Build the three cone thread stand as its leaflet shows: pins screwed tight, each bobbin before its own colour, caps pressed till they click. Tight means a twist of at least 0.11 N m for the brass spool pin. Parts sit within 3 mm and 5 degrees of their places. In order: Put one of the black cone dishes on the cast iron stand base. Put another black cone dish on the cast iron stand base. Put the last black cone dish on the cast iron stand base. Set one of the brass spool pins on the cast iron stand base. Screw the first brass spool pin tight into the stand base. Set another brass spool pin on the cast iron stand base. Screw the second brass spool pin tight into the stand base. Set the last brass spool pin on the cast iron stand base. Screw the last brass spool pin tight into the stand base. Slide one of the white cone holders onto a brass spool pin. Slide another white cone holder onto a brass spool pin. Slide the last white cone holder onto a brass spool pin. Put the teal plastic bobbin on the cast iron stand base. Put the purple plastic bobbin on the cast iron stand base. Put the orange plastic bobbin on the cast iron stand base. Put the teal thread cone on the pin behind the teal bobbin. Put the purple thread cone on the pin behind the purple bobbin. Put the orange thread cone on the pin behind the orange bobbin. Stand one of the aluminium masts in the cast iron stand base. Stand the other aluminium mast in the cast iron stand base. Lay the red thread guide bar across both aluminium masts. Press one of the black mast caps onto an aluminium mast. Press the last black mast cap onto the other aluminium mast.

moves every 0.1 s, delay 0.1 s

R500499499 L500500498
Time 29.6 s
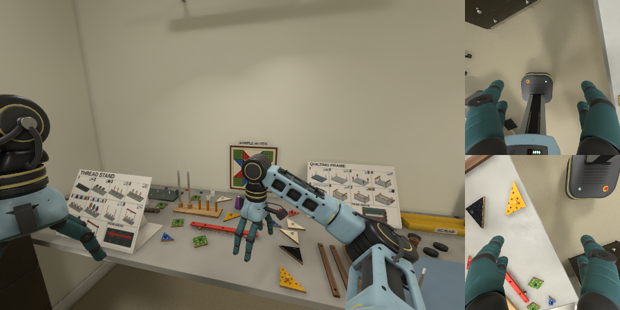C513 R518589365500600499439499421112t519434631i519566631m481566631r481434631e578567331 L433557305500600499562500579112t519566631i519434631m481434631r481566631e432534235 E448513

R500497499 L500498498
R500492498e500493500 L500493498e502494501
R500485498e500486500 L501485498e501486501
R500477498e500477500 L501477498e500477501
R500469498e500470500 L500470497e502471501
R500463498e498467501 L500464498e508467502
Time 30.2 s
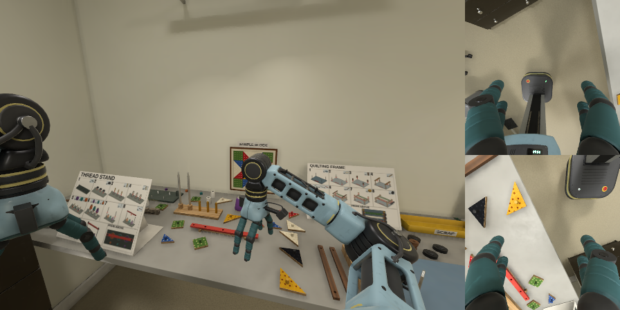C513 R518589365500600499439499421112t519434631i519566631m481566631r481434631e578565331 L433557305500600499562501579112t519566631i519434631m481434631r481566631e432533235 E448513

R500463499e498467501 L500464498e507467502
R500464499e498468501 L501465498e506468502
R501468499e499469501 L501467498e503469501
R500469498e500469500 L500469498e502470501
R500469498e500469500 L500469498e502470501
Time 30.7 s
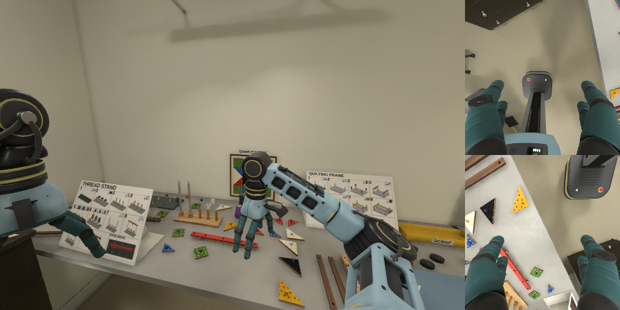C513 R518587365500600499439499421112t519434631i519566631m481566631r481434631e578565331 L433555305500600499562501579112t519566631i519434631m481434631r481566631e433532236 E448513

R500468498e500468500 L500469498e502470501
R500468499e500468500 L500469498e502469501
R501468499e500468500 L501469498e501469501
R500468499e500468500 L501469497e501469501
R500470498e500470500 L501471497e500471501
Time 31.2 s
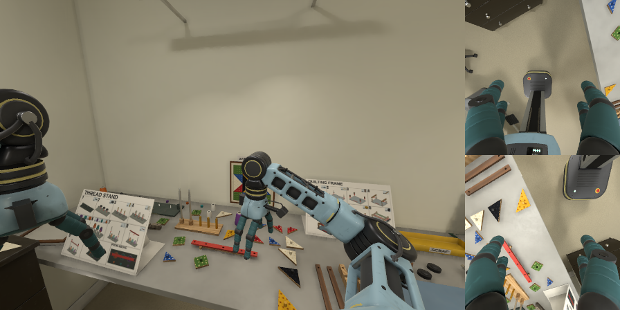C513 R518587365500600499439499421112t519434631i519566631m481566631r481434631e578565331 L433555305500600499562501579112t519566631i519434631m481434631r481566631e433532236 E448513

R500475498e501472499 L500476497e496474500
R500483498e501480499 L500483498e497482500
L500491498e498490500
hold
hold
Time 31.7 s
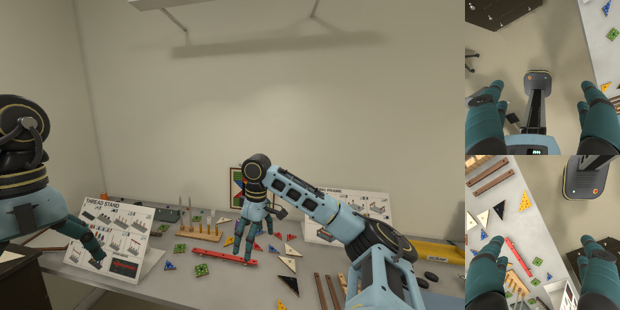C513 R518589365500600499439499421112t519434631i519566631m481566631r481434631e578567331 L433557305500600499562501579112t519566631i519434631m481434631r481566631e432534235 E448513

hold
hold
hold
B503500499
B507501497
B512501495
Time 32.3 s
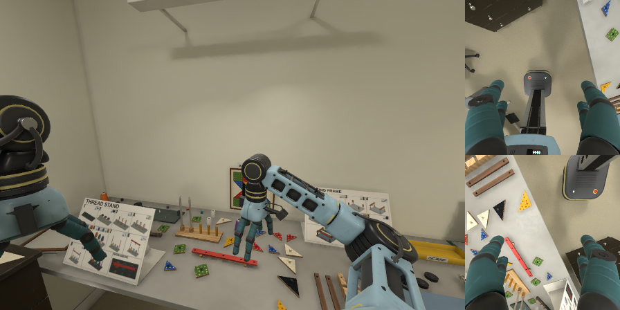C513 R518589365500600499439499421112t519434631i519566631m481566631r481434631e577567331 L433557305500600499562501579112t519566631i519434631m481434631r481566631e431534236 E448513

B518502493
B523502490
B528503488
B533503486
R501499498 B538504485
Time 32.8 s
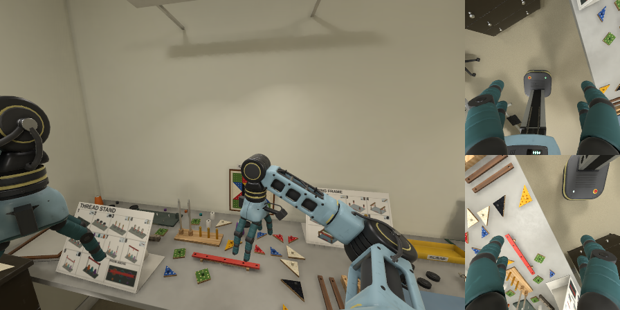C513 R518589365500600499439499421112t519434631i519566631m481566631r481434631e577567331 L432557305500600499562501579112t519566631i519434631m481434631r481566631e431534236 E448513

B541504483
B545504481
B549504479
B553504478
B556505477
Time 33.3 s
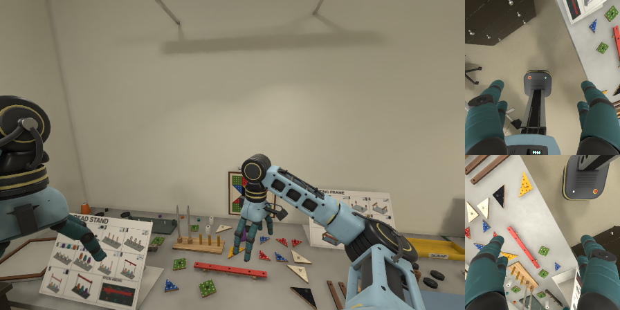C513 R518589365500600499439499421112t519434631i519566631m481566631r481434631e578567331 L433557305500600499562501579112t519566631i519434631m481434631r481566631e432534236 E448513

B558505476
B560505475
B562505474
B563505474
B564505473
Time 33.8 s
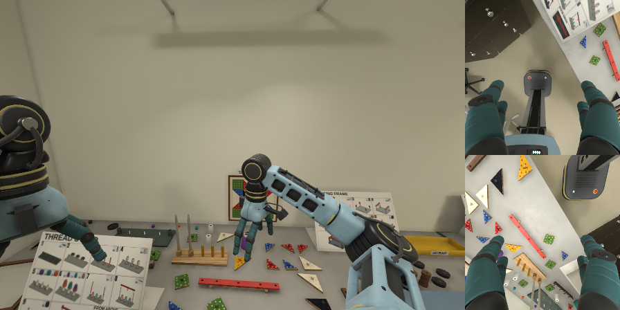C513 R518589365500600499439499421112t519434631i519566631m481566631r481434631e578567331 L433557305500600499562501579112t519566631i519434631m481434631r481566631e432534236 E448513

B564505473
B564505473
B564505474
B563505474
B561505474
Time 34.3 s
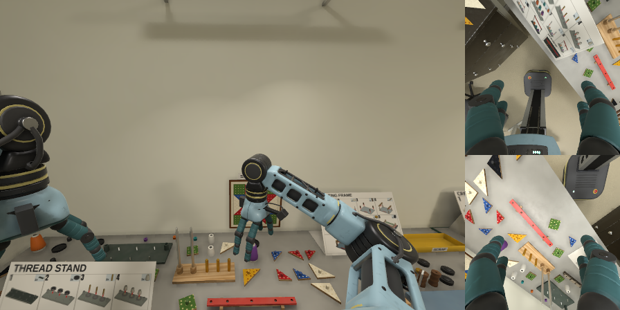C513 R519589365500600499439499421112t519434631i519566631m481566631r481434631e578567331 L433557305500600499562501579112t519566631i519434631m481434631r481566631e432534235 E448513

B559505475
B557505476
B554505478
B551505479
B548504480
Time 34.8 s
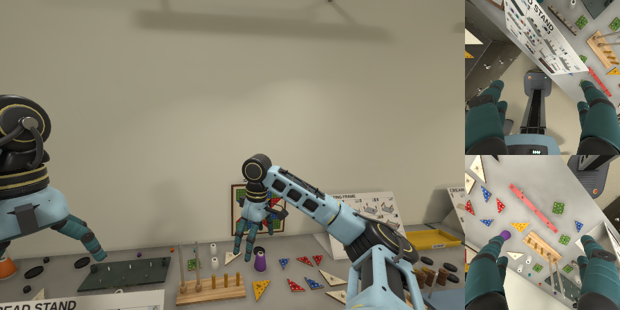C513 R519589365500600499439499421112t519434631i519566631m481566631r481434631e579567330 L433557305500600499562501579112t519566631i519434631m481434631r481566631e432534235 E448513

B544504482
B539503484
B535503485
B531503487
B526503489
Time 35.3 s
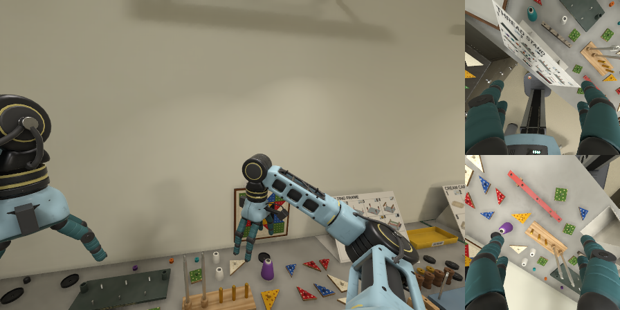C513 R519589365500600499439499421112t519434631i519566631m481566631r481434631e579567330 L433557305500600499562501579112t519566631i519434631m481434631r481566631e432534235 E448513

B520502491
B515501493
B510501496
hold
hold
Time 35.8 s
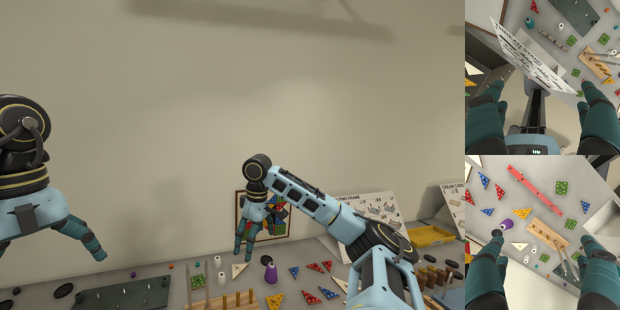C513 R519589365500600499439499421112t519434631i519566631m481566631r481434631e579567330 L433557305500600499562501579112t519566631i519434631m481434631r481566631e432534235 E448513

hold
E505505
E526526
E558558
E592592
